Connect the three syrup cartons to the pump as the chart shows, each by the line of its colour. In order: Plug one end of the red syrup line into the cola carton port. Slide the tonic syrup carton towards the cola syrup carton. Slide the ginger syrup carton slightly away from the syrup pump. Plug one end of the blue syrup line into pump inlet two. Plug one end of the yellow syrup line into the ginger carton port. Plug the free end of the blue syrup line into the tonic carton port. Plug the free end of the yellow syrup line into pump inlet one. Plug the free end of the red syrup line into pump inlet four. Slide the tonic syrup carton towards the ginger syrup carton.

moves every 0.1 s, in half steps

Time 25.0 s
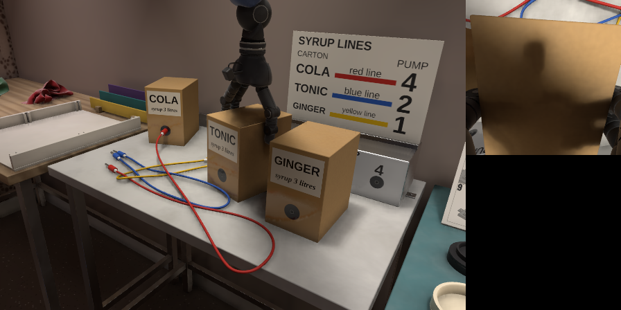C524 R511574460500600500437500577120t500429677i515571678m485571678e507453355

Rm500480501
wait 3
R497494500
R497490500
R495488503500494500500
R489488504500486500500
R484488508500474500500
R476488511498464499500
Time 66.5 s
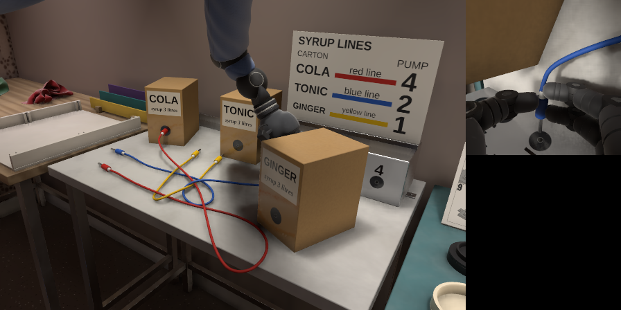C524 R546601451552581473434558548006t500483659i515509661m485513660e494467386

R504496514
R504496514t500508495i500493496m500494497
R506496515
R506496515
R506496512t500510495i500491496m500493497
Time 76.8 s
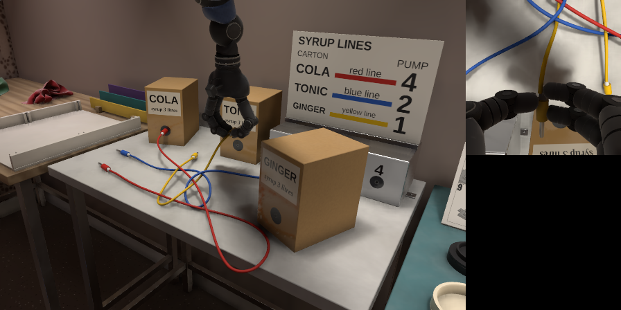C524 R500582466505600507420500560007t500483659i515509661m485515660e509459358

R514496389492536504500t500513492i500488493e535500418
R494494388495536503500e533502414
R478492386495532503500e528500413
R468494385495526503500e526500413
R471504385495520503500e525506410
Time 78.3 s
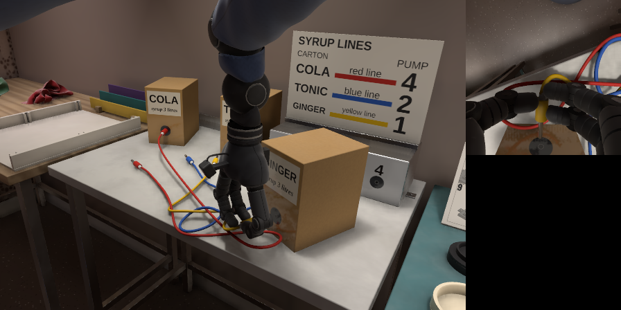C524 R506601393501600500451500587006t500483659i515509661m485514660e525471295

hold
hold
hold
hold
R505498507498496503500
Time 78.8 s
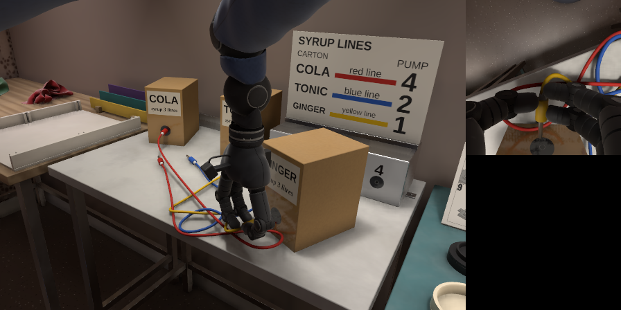C524 R506601393502600500451501587006t500483659i515509661m485514660e525471295

R511496512496492505500
R511496512
R511496509
R509496507
R509496507
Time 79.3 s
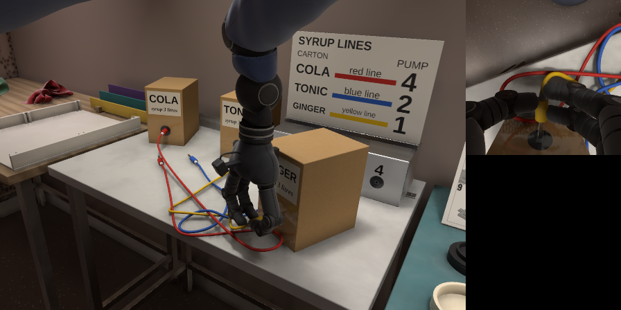C524 R510601395499600499448501586006t500483659i515509661m485514660e525472298

R509496507
R508498509
hold
R499496502
hold
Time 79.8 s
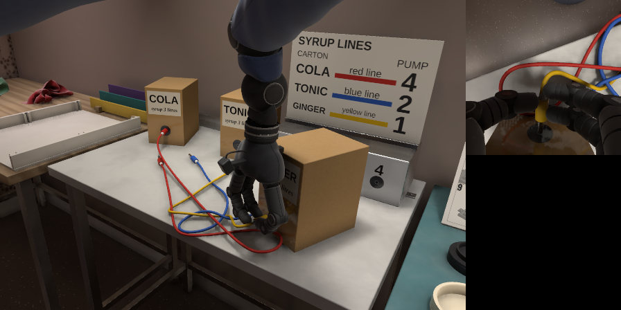C524 R512601397499600499449501586006t500483659i515509661m485514660e525472299

hold
hold
R500496503503498492500
R506496505506500489500
R516496512506500492500
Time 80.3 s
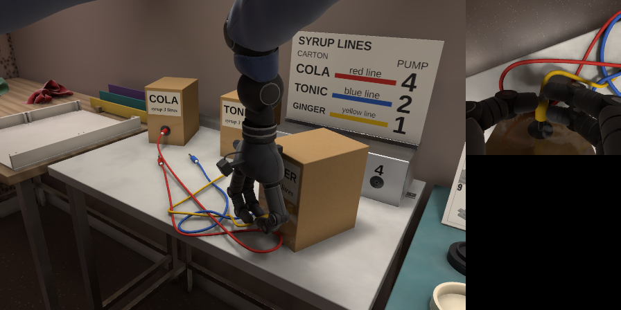C524 R513601397503600501448501586006t500483659i515509660m485514660e525472298

R526496518e499500507
R526496518e500498510
R519494515e501502506
R511496509
R506496505500500500500t500510495i500491496m500493497
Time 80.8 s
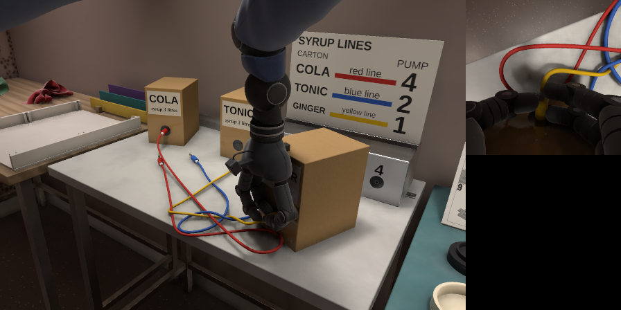C524 R517601400505600502448501586006t500483659i515509660m485513660e525472299

Rt500508496i500493496m500495497
R503494505
Rt500506497i500494497m500496498
R500496503t500504498i500498498m500499499
R499496502t500499500i500506499m500504500
R494500501504500495500t500495500i500509499m500507500
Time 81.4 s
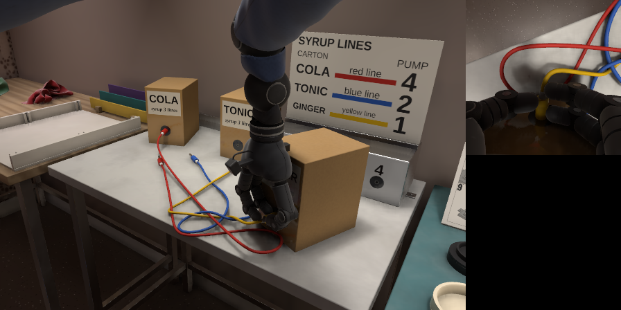C524 R517601400505600502448501586008t500483659i515511661m485515660e525471299

R491504498507500491500t500494500i500511499m500507500
R488506496505500494500
R491506495i500504500m500502500
R493504499t500500499
hold
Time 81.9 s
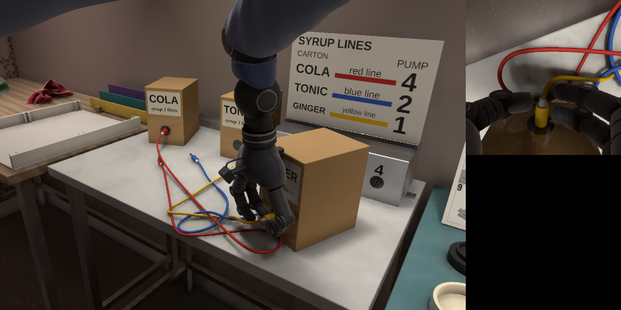C524 R516603399510599506448500586022t500477659i515521660m485521660e526473297

Rt500501500
hold
Rt500504500i500496500m500496500
Rt500505500i500495500m500495500
Rm500495500
Rt500500501i500495500m500495500
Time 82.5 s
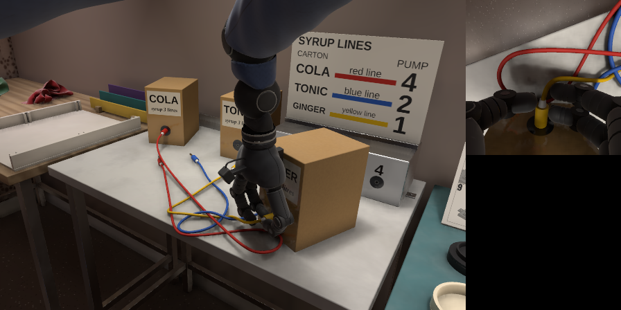C524 R516603399510599506448500586014t500481659i515517660m485517660e526473297

Rt500498500i500495500m500495500
Ri500495500m500500499
Ri500495500m500501499
R498498499i500495500
Ri500495500
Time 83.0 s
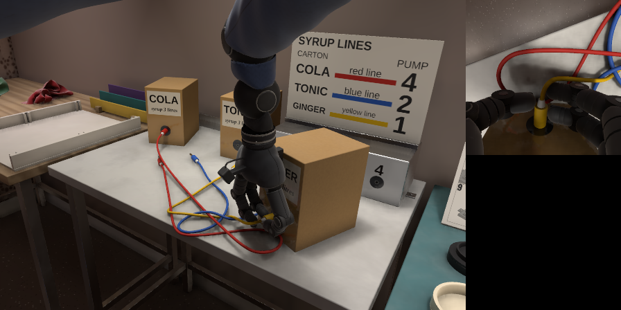C524 R516603399510599506448500586013t500479659i515512661m485516660e526473297

Ri500498500
Rt500506498i500496497m500497499
Rt500511495i500492495m500493497
Rt500514493i500489493m500490495
R500496500i500489494
R503496502t500511494i500490495m500491496
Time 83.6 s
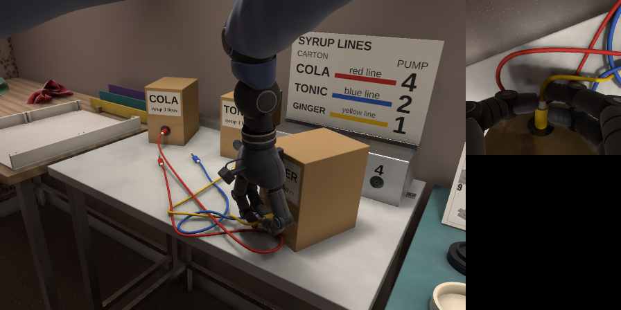C524 R516603399510599506448500586006t500483658i515509659m485515659e526473297

R509496507t500511494
R516496512m500490496
R516496512
Rt500512494
Ri500491496
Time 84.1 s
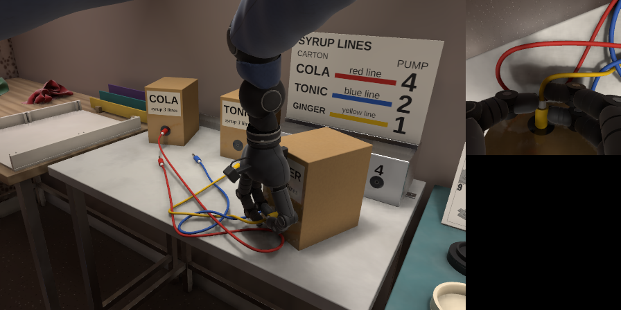C524 R518603400510599506448500586006t500484658i515508659m485515659e526473298

hold
Rm500490496
R500498503t500506496i500497497m500495497
R498498503t500496501i500509500m500504500
Rt500489501i500516501m500511501
Rt500488502i500517501m500512501
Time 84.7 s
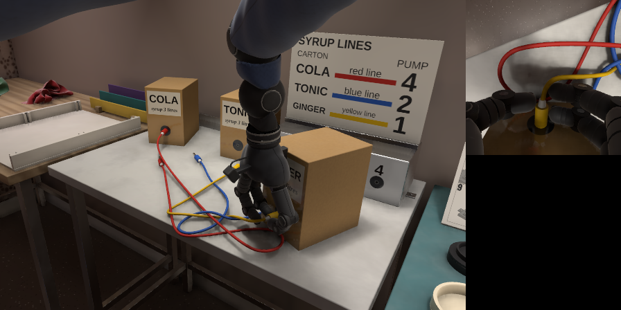C524 R518603400510599506448500586020t500477659i515518660m485521659e526473298

R496496499t500489501
R491490498t500496500i500506500m500504500
R484474495501496498500t500500499i500501500
R476456499501490498500e490474490
R460440512500478500500e485460503
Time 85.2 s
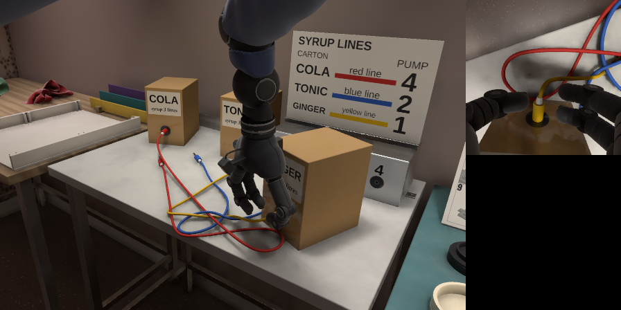C524 R516598400510599507445500584033t500471659i515527660m485527660e525470296

R444432529497466500500
R437438550497460500500
R434450567500456500500
R435462579500458500500e487472568
R439468587499460502500e484474582
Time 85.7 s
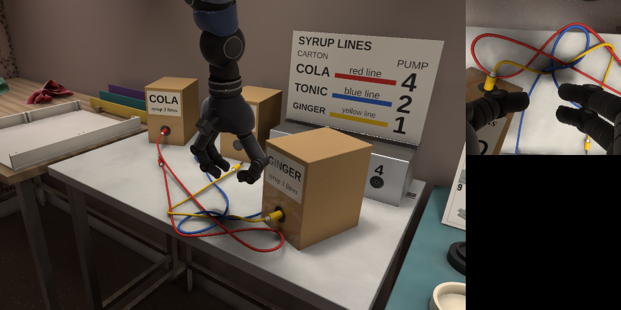C524 R498583416507599509417501556032t500472659i515526660m485527660e520459309

R441474596499462502500e482482593
R446478603502462501500e481488592
R451484607502462501500e479492593
R458486605500464500500e478498592
R461490607500464500500e475502593
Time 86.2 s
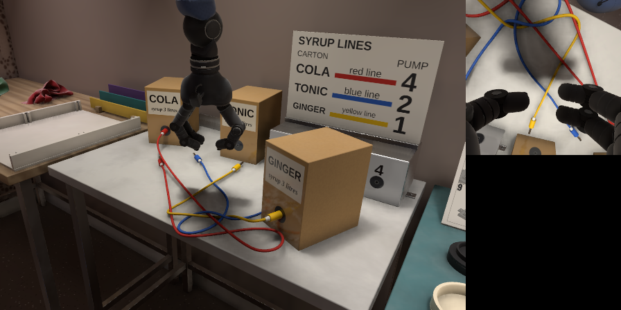C524 R486579444503599510403501524032t500472659i515526660m485527660e514455336

R465492608502462501500e471502592
R470494609503462500500e469504590
R473498609503460500500e465508592
R475512605501458498500e464514591
R478524602501458498500e464524591
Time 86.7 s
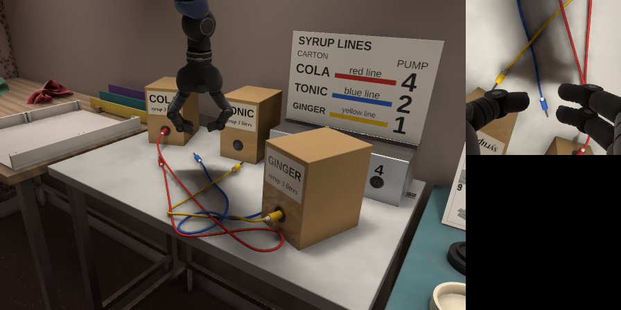C524 R479580473499599510401500487032t500472659i515526660m485527660e504455362

R479540591503458500500e467532586
R481552579503458500500
R485556557503464500500
R485554539503472500500
R491544521501482498500
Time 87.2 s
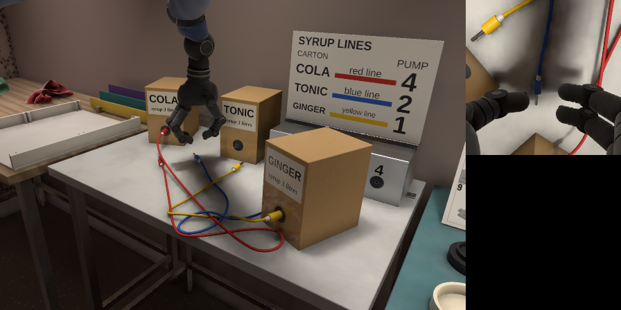C524 R475594490495599509410500456032t500472659i515526660m485527660e497463381

R494530511501492498500
R498514503
R500504500
hold
hold
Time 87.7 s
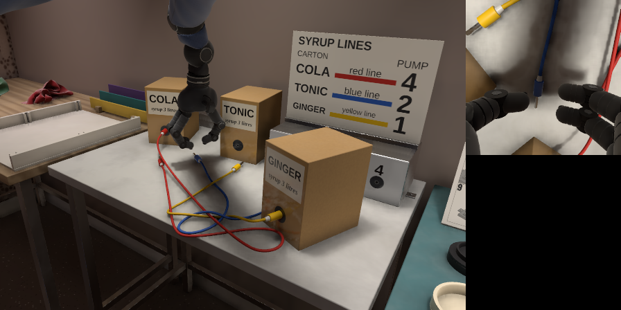C524 R475597491495599510411500454032t500472659i515526660m485527660e497466383

R500514503500504500500t500504500i500496500m500496500
R502530504500506500500t500502500i500498500m500499500
R503544505500510500500t500506497i500496498m500496498
R502548504501512498500t500500499i500499500m500499500e504536514
R502542501t500504498i500496498m500496499
